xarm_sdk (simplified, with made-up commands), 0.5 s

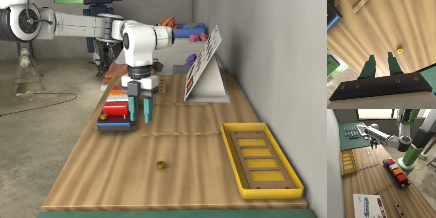R 657 56 131, -1 -1 -100, 98 -22 -1, 36. Base. Camera 937 -939 533, -20 92 -35, 98 20 -3
arm.set_servo_cartesian([656.7, 55.9, 130.5, -179.6, 0.4, 77.3])
arm.set_gripper_position(322)
base.move(0.0, 0.0, 0.0)

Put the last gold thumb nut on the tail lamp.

arm.set_servo_cartesian([720.9, 1.2, 62.2, -179.9, 0.0, 105.5])
base.move(0.1, -0.1, 0.0)
